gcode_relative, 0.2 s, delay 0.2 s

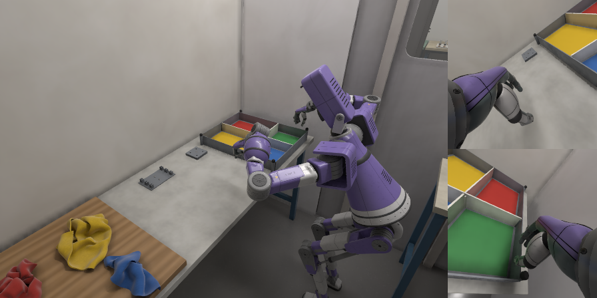R 452 -438 927, 0 0 -100, 95 -31 0, 30, tips 15 24 124, 22 69 125, 4 70 125, -12 70 122. L 515 181 963, 0 0 -100, -100 -1 0, 39, tips 15 -10 124, 15 -84 125, 6 -44 74, -10 -40 66. Base. Camera -117 1202 1760, 50 -69 -52, -82 -58 -2

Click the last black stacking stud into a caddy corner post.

T1 G91 G1 X31.4 Y20.6 Z-2.7 A0.1 B0.1 C3.0 S30.4
T2 G91 G1 X0.0 Y0.0 Z0.0 A0.0 B0.0 C0.0 S39.3
